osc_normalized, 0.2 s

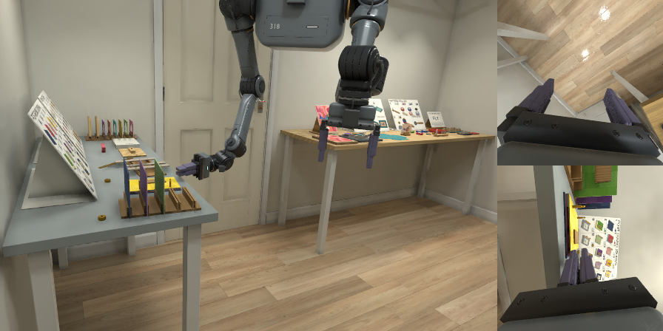R 266 -352 32, 87 -48 -7, 13 10 99, 8. L 565 235 227, 0 0 -100, 0 100 0, 94. Base. Camera 1318 238 397, -92 -28 -27, -31 95 6

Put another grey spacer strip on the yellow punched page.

[-0.066, -0.063, 0.060, -0.022, 0.142, 0.091, 0.21, 0.000, 0.000, 0.000, 0.000, 0.000, 0.000, -1.00, 0.000, 0.000, 0.000]
